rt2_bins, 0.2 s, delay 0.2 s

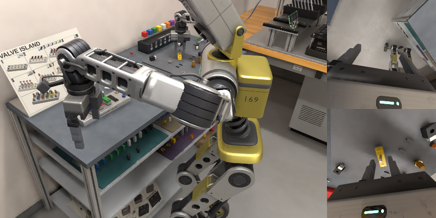R 250 -688 61, -1 0 -100, -99 -16 0, 36. L 385 383 317, 0 0 -100, 0 -100 0, 110. Base. Camera 103 933 805, 12 -80 -59, -99 -15 1

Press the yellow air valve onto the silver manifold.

0 128 128 124 128 128 128 172 128 128 128 128 128 128 0 128 128 128
